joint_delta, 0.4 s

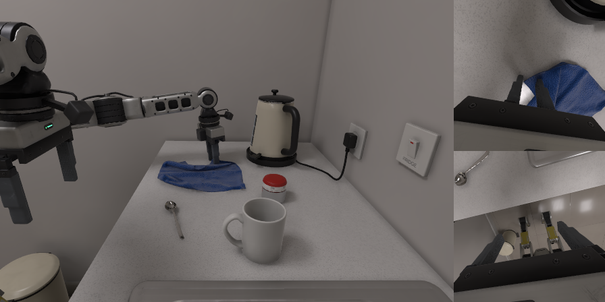R joints 112 14 -81 100 -66 100 -90, 341 9 1061, 0 0 -100, 0 -100 0, 110. L joints 88 42 -72 34 76 -92 19, 587 468 924, 10 0 -99, 46 -89 5, 26. Torso joints 346. Camera 607 -348 1275, 3 93 -37, 100 -2 2

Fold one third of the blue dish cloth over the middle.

R500500500499500500500500 L499500500501500501500491
